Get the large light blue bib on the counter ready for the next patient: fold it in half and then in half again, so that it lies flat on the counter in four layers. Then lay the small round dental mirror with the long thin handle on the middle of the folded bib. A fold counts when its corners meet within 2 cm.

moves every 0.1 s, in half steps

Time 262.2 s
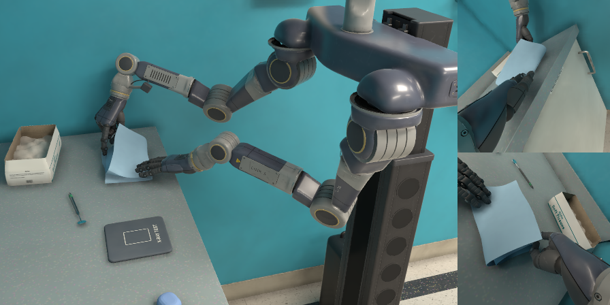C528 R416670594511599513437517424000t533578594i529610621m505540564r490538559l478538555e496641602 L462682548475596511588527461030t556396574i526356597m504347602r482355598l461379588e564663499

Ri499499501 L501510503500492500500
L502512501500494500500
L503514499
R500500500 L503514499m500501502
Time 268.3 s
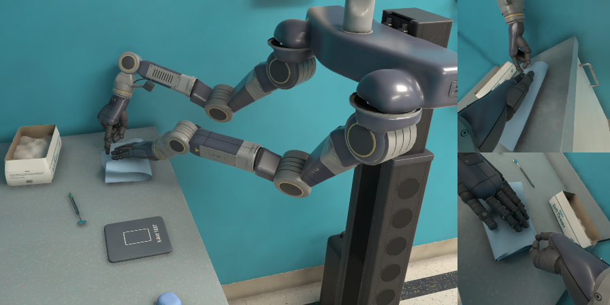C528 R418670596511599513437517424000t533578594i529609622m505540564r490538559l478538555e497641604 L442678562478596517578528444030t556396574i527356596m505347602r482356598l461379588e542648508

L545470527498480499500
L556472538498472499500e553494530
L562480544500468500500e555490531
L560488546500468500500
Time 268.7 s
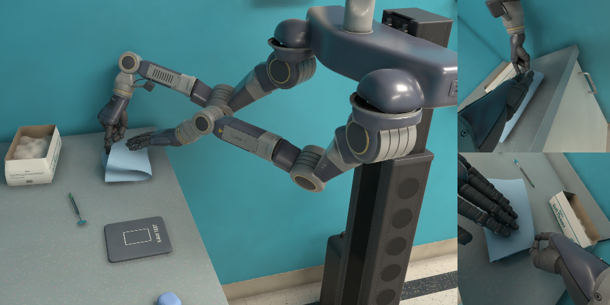C528 R418670596511599513437517424000t533578594i529610622m505540564r490538559l478538555e497641604 L454673571475596511588527462030t556396574i527356597m505347602r482356598l461379588e553648514

Ri500499500 L554496545500468500500
L548506543500466500500
L532516535499472502500
L514522526499480502500
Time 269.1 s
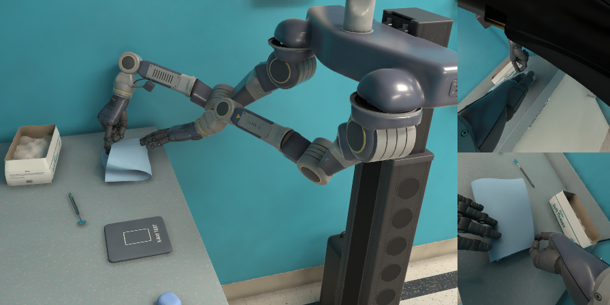C528 R418670596511599513437517424000t533578594i529610621m505540564r490538559l478538555e497641604 L462675580473596505594528482030t556396574i527356597m505347602r482355598l461379588e558645518

Ri499500500 L498528512500488500500
L482530502
L476528495
L478526496
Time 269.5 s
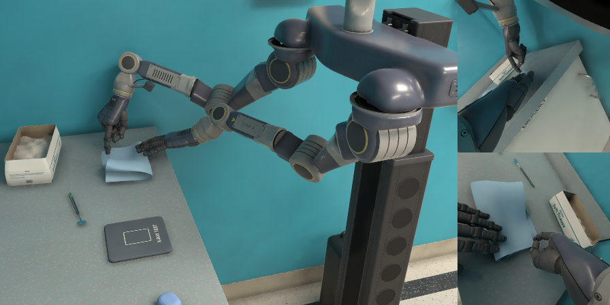C528 R418670596511599513437517424000t533578594i528610621m505540564r490538559l478538555e497641604 L458681581472596504595528486031t556396574i527356597m504345600r482355598l461379588e554643518

Ri500499500 L488518498
L496508499
Ri501500500 Lm501503504
Lm501504505
hold
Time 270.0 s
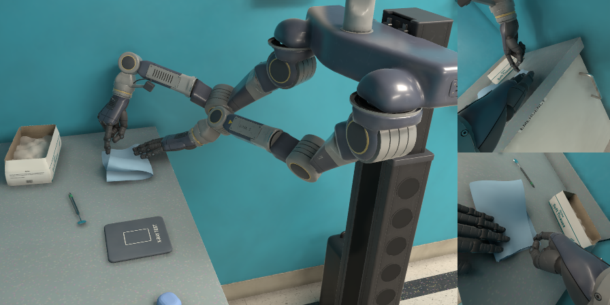C528 R418670596511599513437517424000t533578594i529610621m505540564r490538559l478538555e497641604 L456683581472596504595528486031t556396574i527356597m504344600r482355597l461379588e551643518

L499500497m501505505
Ri499500500 L495504496m501505505l500501501
L493506495m501505505l499498497
L493506495m501505506
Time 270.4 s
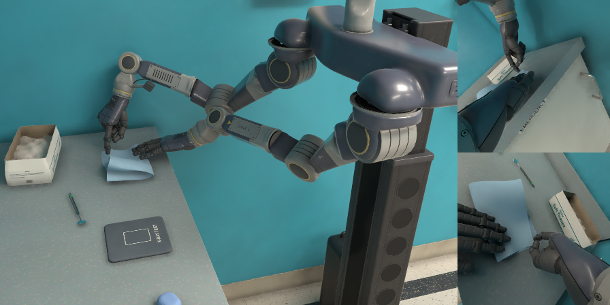C528 R418670596511599513437517424000t533578594i529610621m505540564r490538559l478538555e497641604 L455683580471596505595529485031t556396574i527356596m504346600r482355598l461380589e551642518

L495508496
L498510495i499501501m501505506
Ri501499501 L500512496500498496500
L500514496
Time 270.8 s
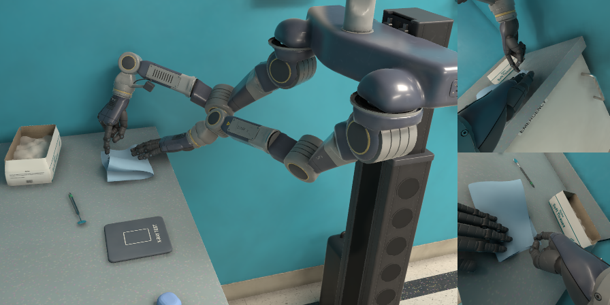C528 R418670596511599513437517424000t533578594i528612621m505540564r490538559l478538555e497641603 L454684580470595505594530486031t556396574i527355596m504345600r482355598l460379588e550642517

R500494500i501498502 L500514496i499502502m501506507
R496484500i501497502 Lm501507507
R490466503500506500500i501496501 L502512494m501507508
R488450504497516501500 Li498503503m501508508
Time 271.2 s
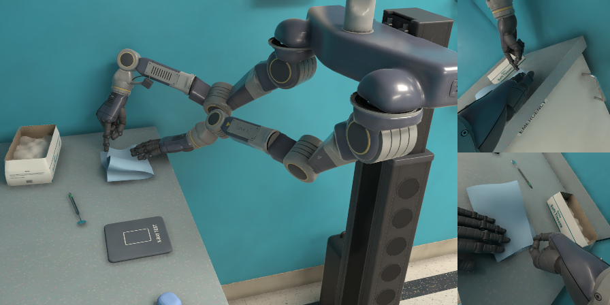C528 R417666597511599513435517426000t533578594i529609622m505540564r490538559l478538555e495639604 L454684580470595505594531486031t556396574i528355595m505345600r482355597l460379588e550643517

R484448509497522503500i500500499 Li498503504
R483452517498524506500 Lm500508509
R488468515499518504500 Li498503504m500508509
R495486507i500501500 Li498504504
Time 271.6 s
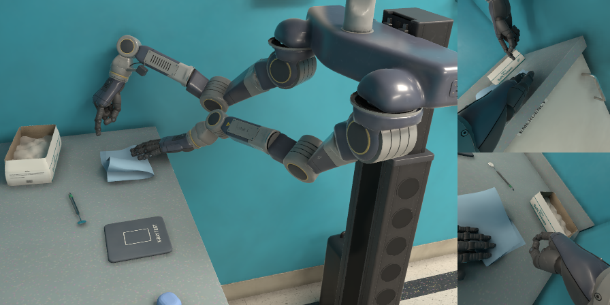C528 R413657599511599509424514436000t533578594i529609621m505540564r490538559l478538555e493636605 L454684580470595505594531486031t556396574i527355596m504345600r482355597l460379588e550643517

R500496500500502500500 Lm501509510l500498497
Li498504504l500501501
Lm501509510l500498497
Lm501509510
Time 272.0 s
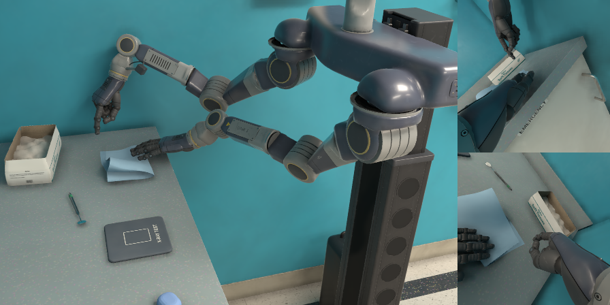C528 R413656600511599509424514437000t533578594i529610622m505540564r490538559l478538555e493635605 L454684580469595505594531486030t556396574i527356596m504346601r482355598l461380589e550643517

R503504499 Li499504505m501510509
R504528495500498500500
R507554492500496500500
R509558493 Li498503504
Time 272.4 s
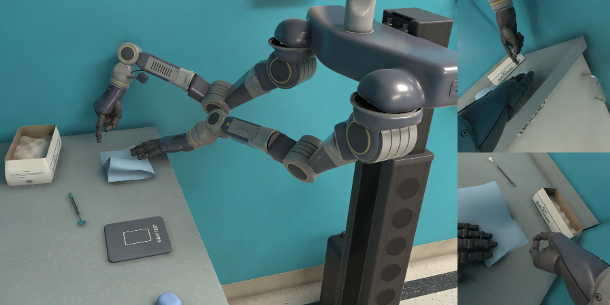C528 R414665599511599509425514436000t533578594i529610622m505540564r490538559l478538555e495639604 L454684580469595505594531486030t556396574i527357597m504346601r482355598l461379588e550643517

R508544495 Lm501509510
R506530496 L506510496
R503518497 L506504496
R503512499 L505500498i498503503m501510510
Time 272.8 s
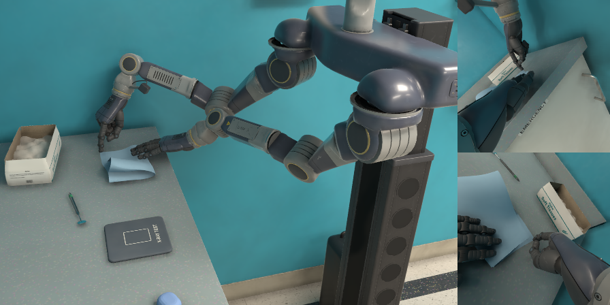C528 R414670598510599509425514436000t533578594i529610621m505540564r490538559l478538555e497643602 L454683580470595505594530486029t556396574i527357598m504347602r482355598l461379588e550643517

R503506499 L505496498
R503506499 L501498496498502493500
L497502497500504496500i499501500m501507507
L493504495500504496500i500500499m501506506
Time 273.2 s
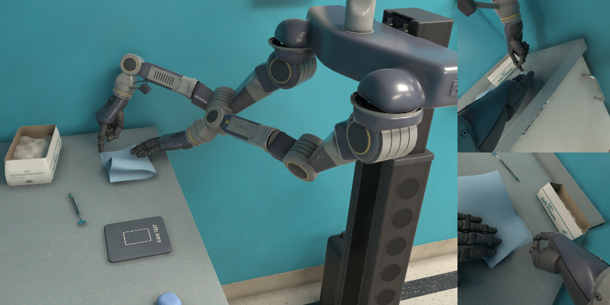C528 R414671598510599508425513436000t533578594i529610621m505540564r490538559l478538555e498643602 L453682580471596505594529484027t556396574i525360600m504350605r482355598l461379588e550642518

L493506495500504496500i500499498m501505505
L495506496i501498498m501504504
L500506496
Li501498499m500503503
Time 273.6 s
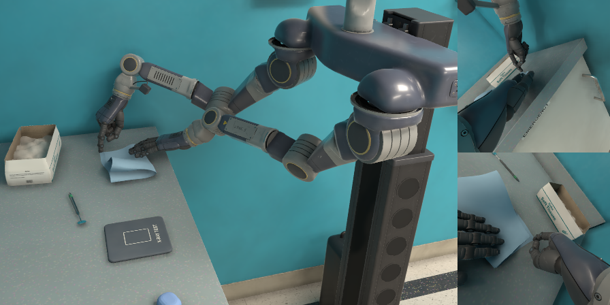C528 R414671598509599508425513436000t533578594i529611621m505540564r490538559l478538555e498643602 L452682580471596505594529483028t556396574i526357597m505349605r482355598l461379588e549642517

Ri499499500 Lm500502503
Lm500502502
L503500497
Ri499498500 L505496498i500500499m500503503l500501501
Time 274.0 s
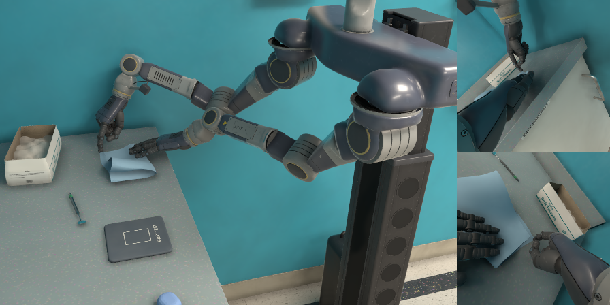C528 R414671598510599508425513435000t533578594i529611621m505540564r490538559l478538555e498643602 L453682580472596505594529483029t556396574i526356597m505348604r482355598l461379588e549642517

L503498497m500502502l499498497
Ri500498501 L499498497
L494498498
L492500497m499501501
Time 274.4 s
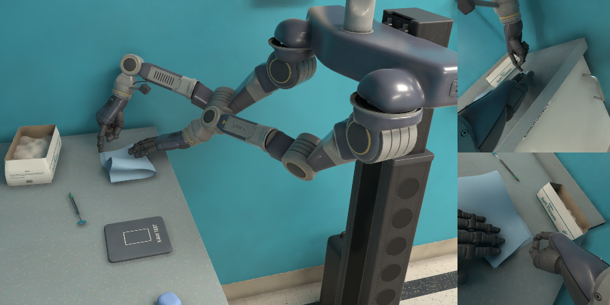C528 R414671598510599508425513435000t533578594i529611621m505540564r490538559l478538555e498643602 L452682580473596505594528483029t556396574i527356596m505349604r482355598l460379588e549641518

Li500500501m499500500
hold
Lm499500500
Ri499497502
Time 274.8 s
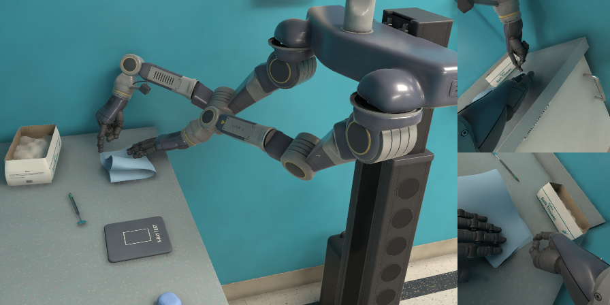C528 R414671598510599508425513436000t533578594i529610621m505540564r490538559l478538555e498643602 L451682579473596505595528483029t556396574i527356597m504348603r482355598l460379588e548641518

Li500500499m500499499
L501504498
L501512498i500501500
L501514498i500501501
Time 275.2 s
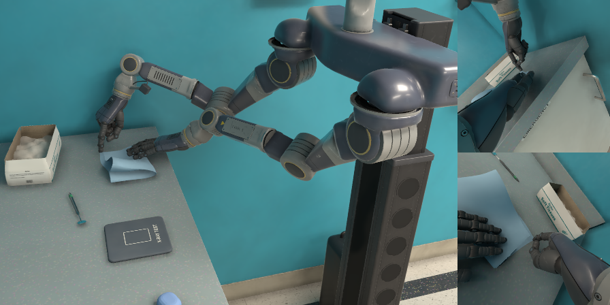C528 R414671598509599508425512435000t533578594i529610622m505540564r490538559l478538555e498643602 L451684580472596505594528483031t556396574i527355595m504346601r482355598l460379588e548641517

R504502501 L501516496m501500500l500501501
R504484501e497488509 L501514496i500502503m501501501l500498497
R503460499i500497500 Li500503504
R507438492503500497500i500500499 Li500504505m500503503l500496495
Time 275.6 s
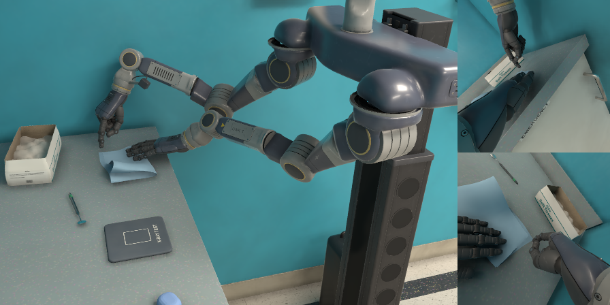C528 R415665598511599509425514436000t533578594i528607622m505540564r490538559l478538555e497641604 L451685579471596506594529483032t556396574i527354593m504345599r482355598l461379588e547642517

R515426482505500493500i501502499 Li499505506m500504504l499497495
R526418469508500490500 Ll499497495
R535416457512500485500 Li499506507m501504505l500500499
R547422449514500484500i500501500e477464504 Li499506507l500501500
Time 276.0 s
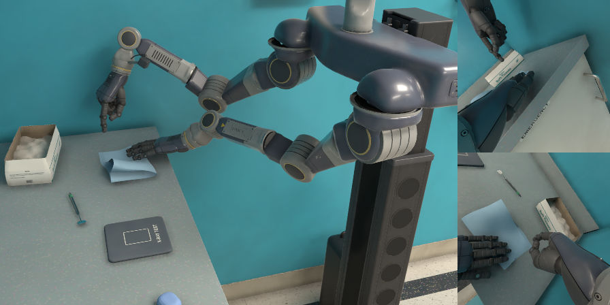C528 R421647591519597516426525437000t533578594i529609622m505540564r490538559l478538555e492635605 L451684579471595506594530483031t556396574i527355594m504345600r482355598l461379588e548642517

R557432444514500484500e486462514 Li499506507m501504505
R567454440513500483500e501464526 Li499506507l499497496
R576474439512500485500e510468531 Li499506507m500504505l499496494
R582492439510500485500e515472533 Li499506507l499495493
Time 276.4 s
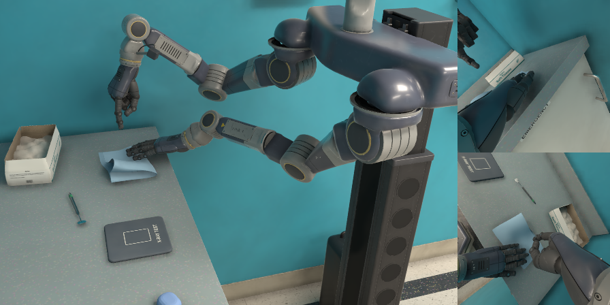C528 R437639578529592526430539440000t533578594i529610622m505540564r490538559l478538555e492627609 L451684579471595506594530483031t556396574i527355596m504346601r482355598l460379588e548642517

R585504438509500486500e516472532 Ll499497496
R582516441509502486500e517472530 Li499507507l500501501
R577528443507502488500e517470528 Ll500501501
R560550458503500492500e525474531 Lm501504504l500501501
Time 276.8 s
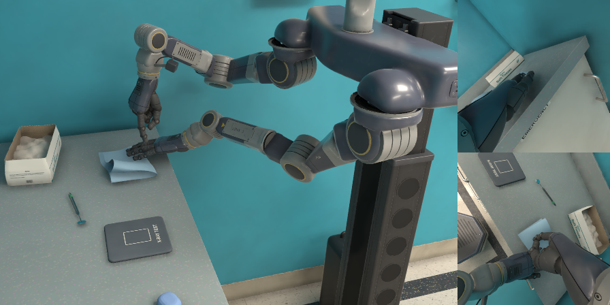C528 R454643566537587533434549444000t533578594i529610622m505540564r490538559l478538555e495621616 L451684579470595506594530483030t556396574i527356596m504347602r482355598l461381590e548642517

R539570476500500496500e531482531 Ll499497496
R515570488e523500517 Ll499496495
R497558490e510516502 Li498506507
R481544489
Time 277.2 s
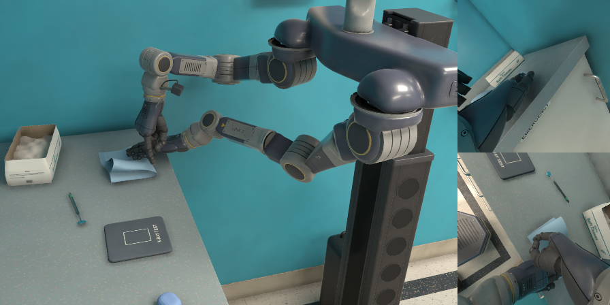C528 R456658563538586532434550444000t533578594i529610622m505540564r490538559l478538555e500620620 L451684580470595506594530483030t556396574i527356596m504347602r482355598l460379588e548642517

R471530487 Ll500498497
R464520487 Li499507507l500501501
R460514487 Ll500498497
R458508487
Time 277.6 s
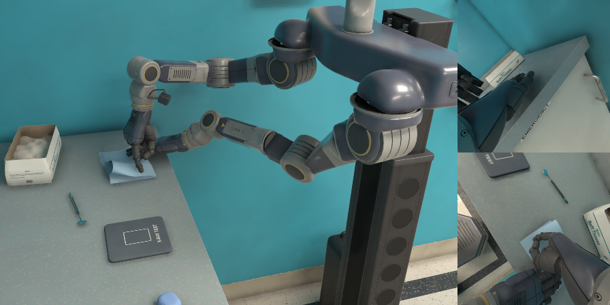C528 R448662561539587532434550444000t533578594i529610622m505540564r490538559l478538555e495622616 L451684580470595506594530483030t556396574i527357597m504347602r482355598l461380589e548642517

R462504488
R476502491
hold
hold
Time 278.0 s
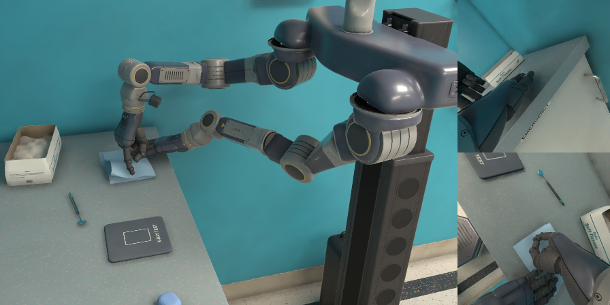C528 R443663559538587532434550444000t533578594i529610622m505540564r490538559l478538555e492621613 L451684579470595506594530483030t556396574i527357597m504347602r482355598l461379588e548642517

Lm501503503
R500500500
R489500496
R474498490
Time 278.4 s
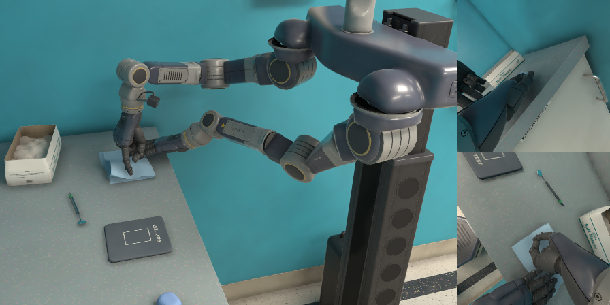C528 R441663559538587532434550444000t533578594i529610622m505540564r490538559l478538555e491621612 L451684580470595506594530483030t556396574i527357597m504347602r482355598l461379588e548642517

R466498489 Lm501502503
R465500491e477484481
R469500493
R473500492 Li498507507
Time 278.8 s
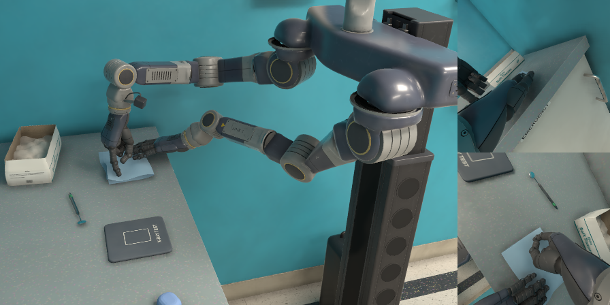C528 R433663557538587532434550444000t533578594i529610622m505540564r490538559l478538555e486618608 L451684579470595506594530483030t556396574i527356597m505346602r482355598l461379588e548642517

R482504496
R492508497
Ll500501501
Ll499498497
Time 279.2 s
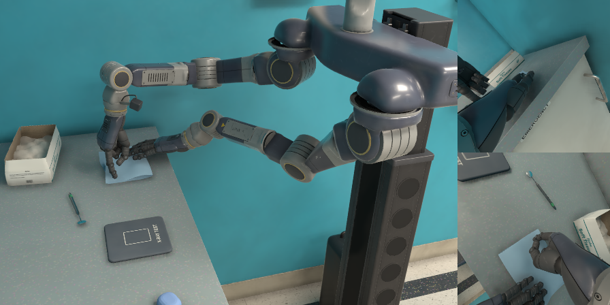C528 R431664557538587532434550444000t533578594i529610622m505540564r490538559l478538555e485618606 L451684580470595506594530483030t556396574i526357597m504347602r482355598l461380589e548642517

hold
Li499507508
hold
R501496498 Ll500498497
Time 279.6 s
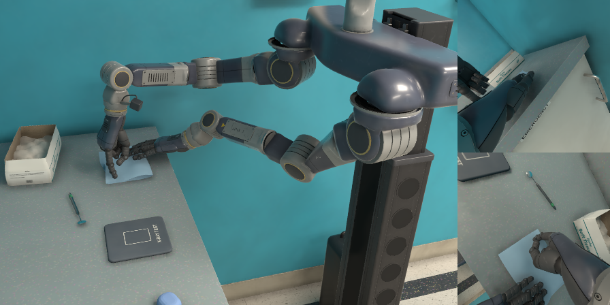C528 R431664557538587532434550444000t533578594i529610622m505540564r490538559l478538555e485618606 L451684580470595506594530483030t556396574i527356597m505346602r482355598l460379588e548642517

R501482498
R499466497499500502500 Lm500503503
R500454494495502507500
R498446489491506512500 Li499507507
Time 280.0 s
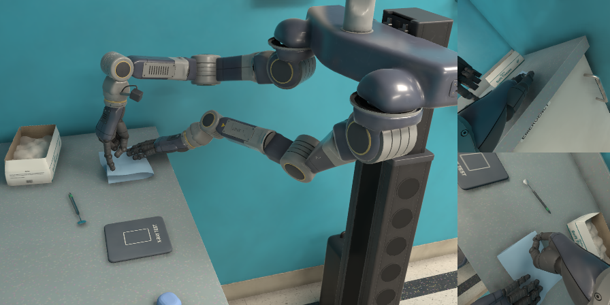C528 R431656555535589529432546443000t533578594i529610622m505540564r490538559l478538555e485616607 L451684580470595506594530483030t556396574i526356597m504347602r482355598l461380588e548642517

R488446474487510517500 Lm501503502
R477450459483512522500e496492499
R469460446482512525500e492494493
R463470439482512525500
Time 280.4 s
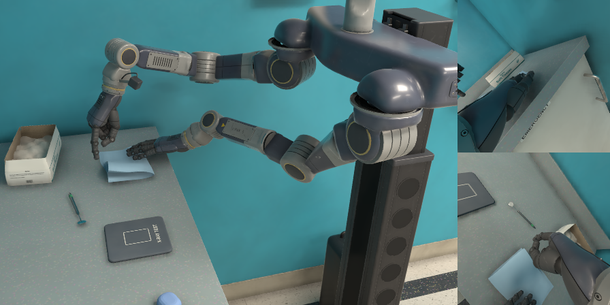C528 R424647545521596515421526445000t533578594i529610622m505540564r490538559l478538555e484614607 L451684579470595506594530483030t556396574i526356597m505347602r482355598l461380588e548642517

R460474434482514525500 Lm500503503
R463478439485512524500
R479486465493508514500 Li500507507m500503504
hold
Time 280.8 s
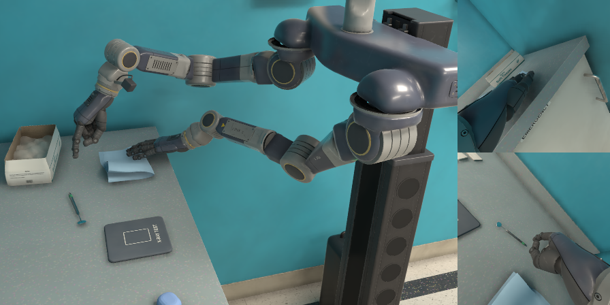C528 R417643535509599506414511450000t533578594i529610622m505540564r490538559l478538555e481616602 L451684579470595506594530483029t556396574i527357597m505347602r482355598l461379588e548642517

R502498501499500502500 Lm500502503
R502500501
hold
Lm500502503
hold
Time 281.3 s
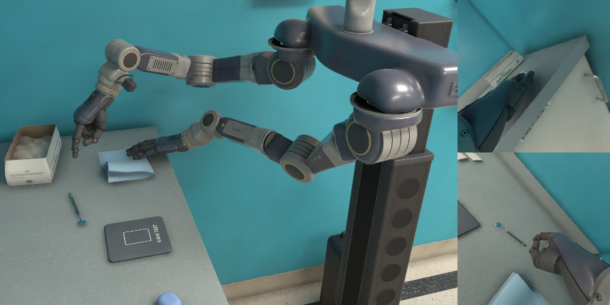C528 R417643535509599505414510450000t533578594i529610622m505540564r490538559l478538555e481616602 L451684579470595506594530483030t556396574i527357597m504347602r482355598l461379588e548642517

R516498508505500498500
R535498520510500495500
R553496530517502494500e513482524
R566496540522502491500e514476526 Li499507507
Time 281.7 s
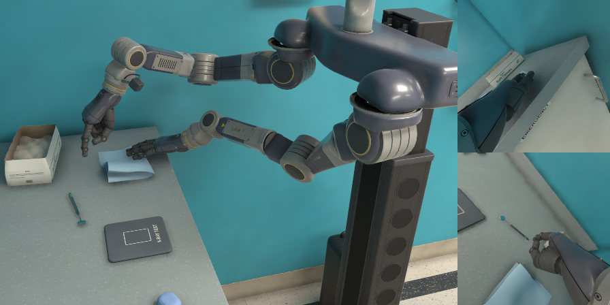C528 R424643539512598513414517451000t533578594i529610622m505540564r490538559l478538555e483614605 L451684580470595506594530483030t556396574i527357597m504347602r482355598l461379588e548642517

R574496542525500490500e516476527 Lm500502502
R578498544528500489500
R579500546526500486500
R577504546525500486500e520478527
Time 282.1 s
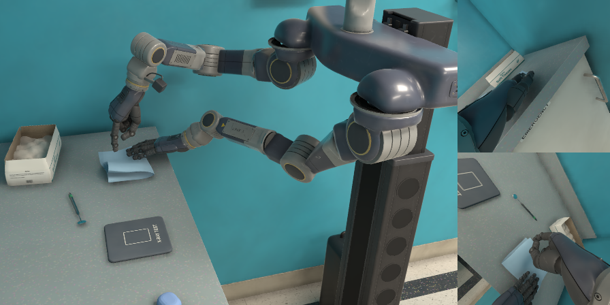C528 R441643550519593532416532456000t533578594i529610622m505540564r490538559l478538555e487610611 L451684579470595506594530483030t556396574i527356596m504347602r482355598l461379588e548642517

R573514546523498485500e523464530 Li499507508l500501501
R568526547517498483500e532470535 Ll499498497
R555538542510500485500e533476531
R539544534506500489500e531490526 Le498490506
